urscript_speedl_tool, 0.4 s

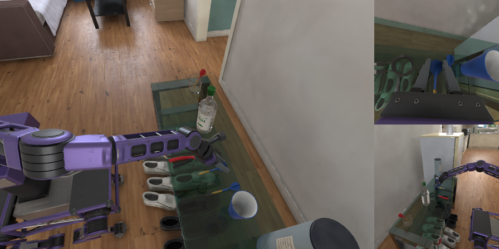R 178 669 302, 64 77 -3, 21 -21 -96, 30. Camera 753, 3 80 60, 100 -4 0

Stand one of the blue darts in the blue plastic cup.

speedl(in_tool([0.061, 0.092, -0.102, -0.36, 0.27, 0.33]), a=5)
rq_move(198)
